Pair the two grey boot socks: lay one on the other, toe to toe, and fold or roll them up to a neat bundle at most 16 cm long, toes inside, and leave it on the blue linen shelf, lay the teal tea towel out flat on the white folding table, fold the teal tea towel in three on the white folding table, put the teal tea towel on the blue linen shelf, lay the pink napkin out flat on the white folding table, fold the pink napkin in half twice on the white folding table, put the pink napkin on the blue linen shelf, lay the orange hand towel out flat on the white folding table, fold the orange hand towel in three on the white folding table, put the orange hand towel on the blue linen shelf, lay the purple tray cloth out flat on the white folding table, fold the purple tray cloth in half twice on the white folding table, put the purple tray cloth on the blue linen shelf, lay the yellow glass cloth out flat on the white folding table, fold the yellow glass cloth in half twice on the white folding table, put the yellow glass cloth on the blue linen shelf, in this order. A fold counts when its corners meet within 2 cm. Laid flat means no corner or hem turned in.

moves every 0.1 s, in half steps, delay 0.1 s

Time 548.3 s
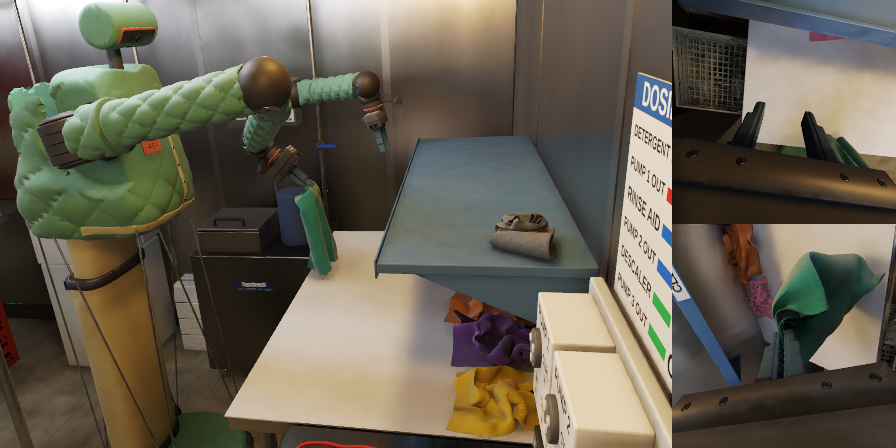C520 R473610651572567484434574515004e455522548 L534596697523597493471500404046e452557806

R496470499e503474500 L497470497e505468494
R496484499e503488500 L496482499e505482494
hold
hold
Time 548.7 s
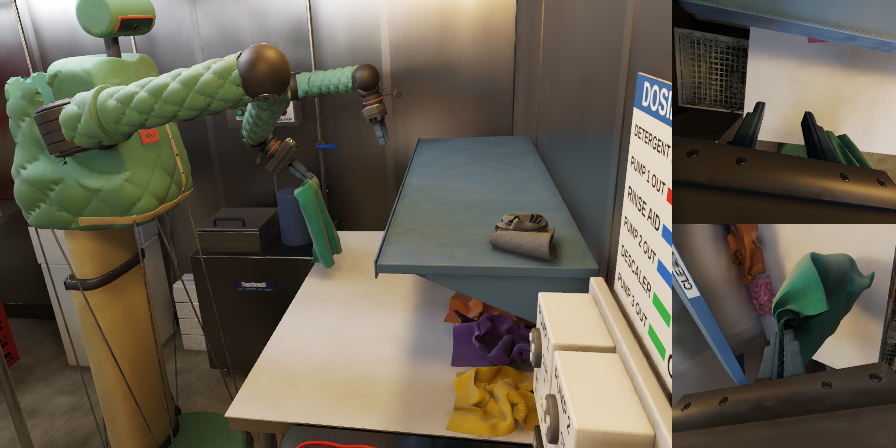C520 R473605651572567484434574515004e456516548 L533591697523597493471500404046e451550806

hold
hold
hold
hold
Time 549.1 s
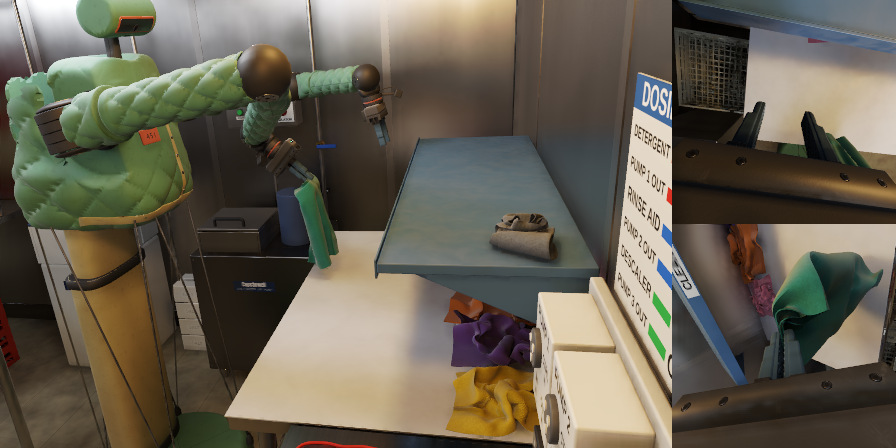C520 R473605651572568484434574515004e456516548 L534591697523597493471500404046e451550806

hold
hold
hold
hold
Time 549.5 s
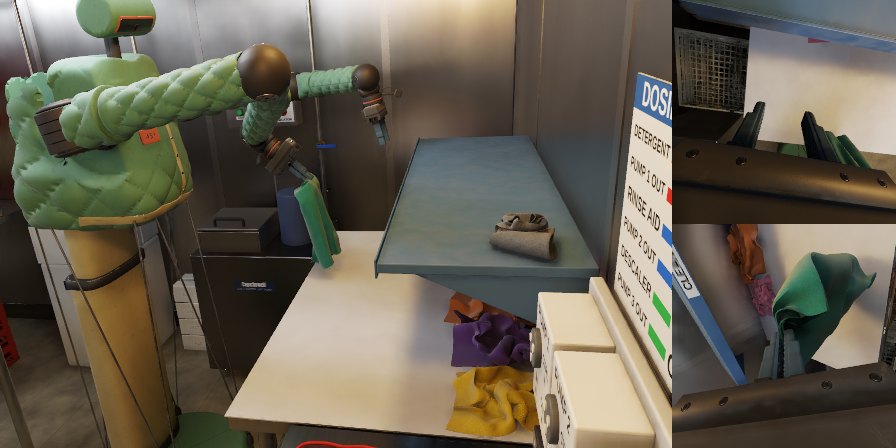C520 R473605651572567484434574515004e456516548 L534591697523597493471500404046e451550806

hold
L497496497
hold
hold
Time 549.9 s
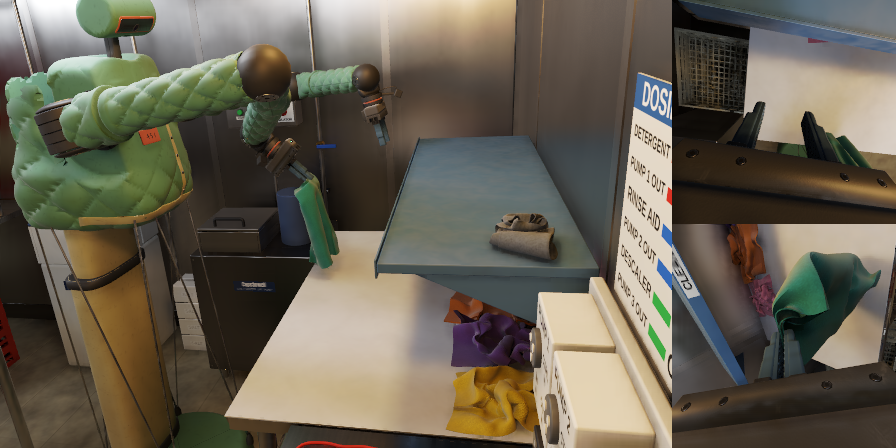C520 R473605651572567484434574515004e456516548 L534591697523597493471500404046e451550806

hold
hold
hold
hold
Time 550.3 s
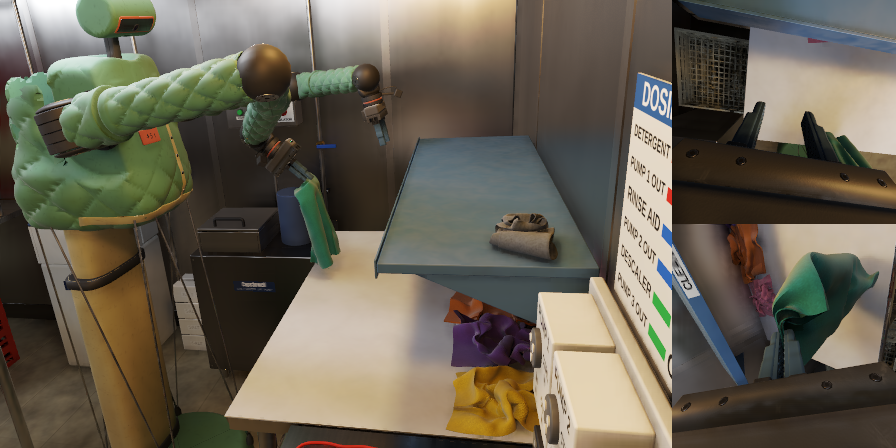C520 R473605651572567484434574515004e456516548 L534591697523597493471500404046e451550806

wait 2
R497490495
R498478490
R501464483
R505452475
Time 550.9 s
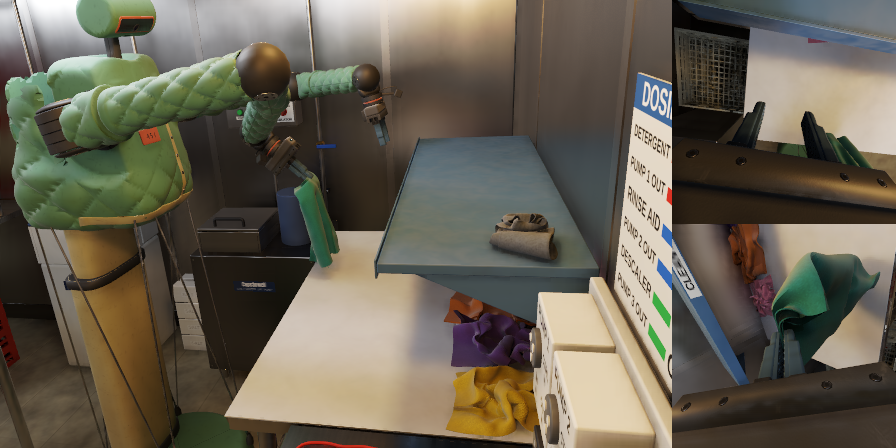C520 R473604650572567484434574515004e455515547 L534591697523597493471500404046e451550806

R506440468
R507432464
R507424461e466452450
R508422460
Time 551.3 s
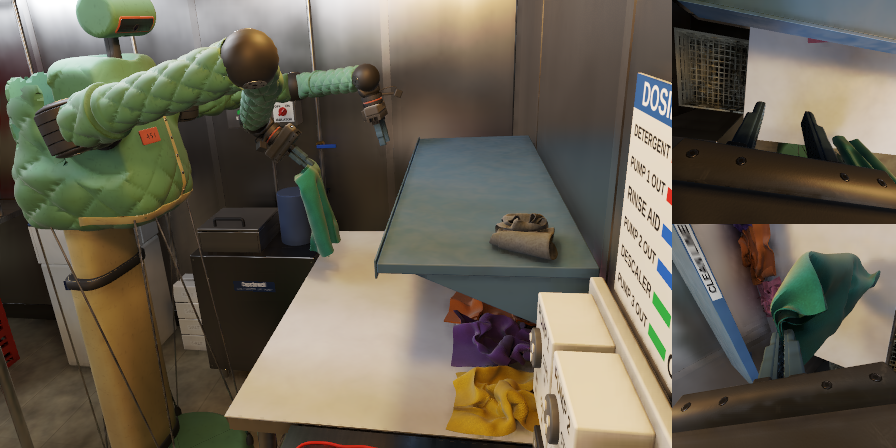C520 R475591644572567484434574515004e449507537 L534591697523597493471500404046e451550806

R509418458
R509418452
R512420449e450460442
R513426451
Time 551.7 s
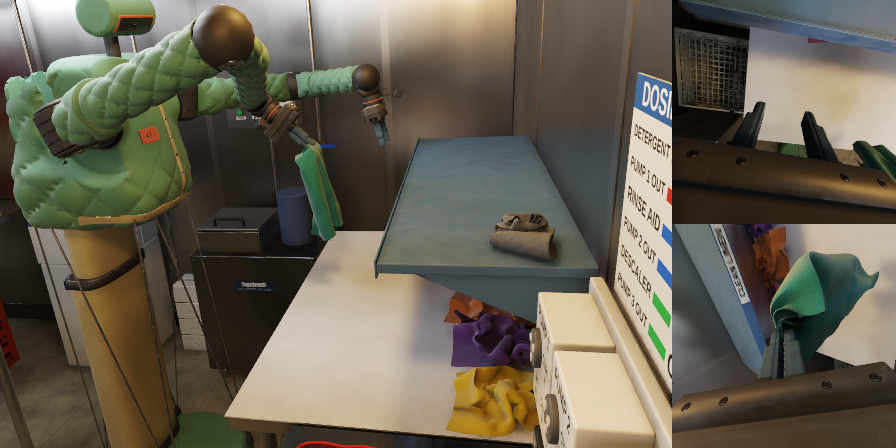C520 R478574634572567484434574515004e440496525 L534591697523597493471500404046e451549806

R516426453
R515432455
R513430454
R513432451e452482454
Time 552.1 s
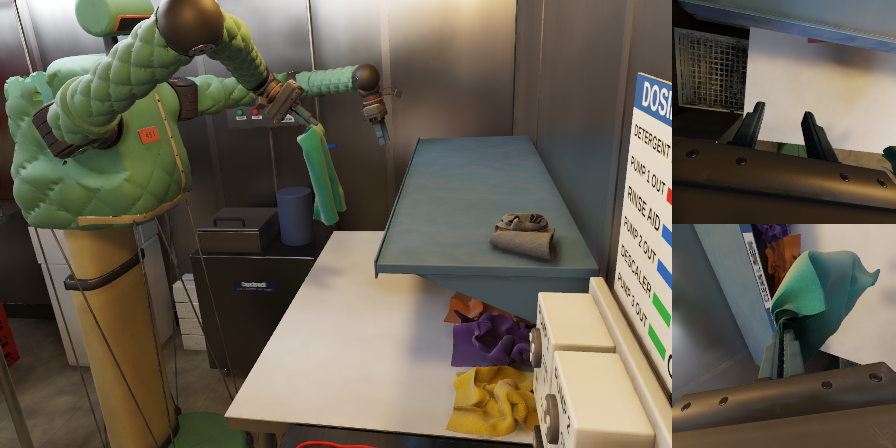C520 R481559624572568484434574515004e428488513 L534591697523597493471500404046e451549806

R513428445
R511428441
R512430439
R516432438e450494457
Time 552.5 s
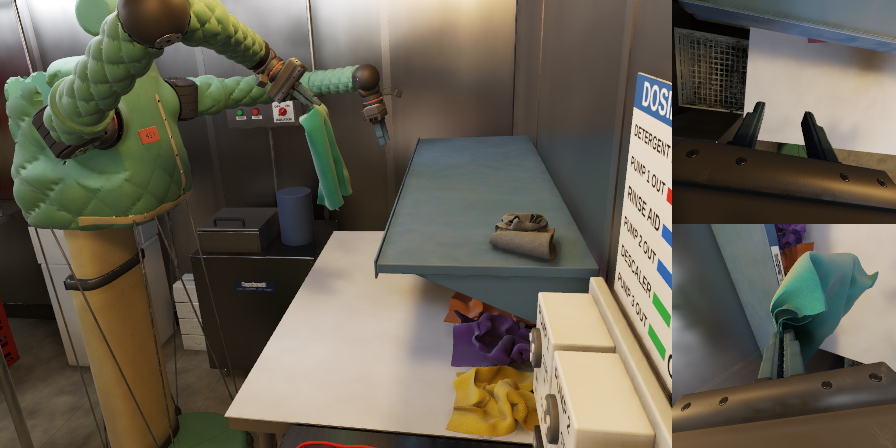C520 R485545613572568484434574515004e416484502 L534591697523597493471500404046e451549806

R519432435
R518436436
R518442436
R521448439
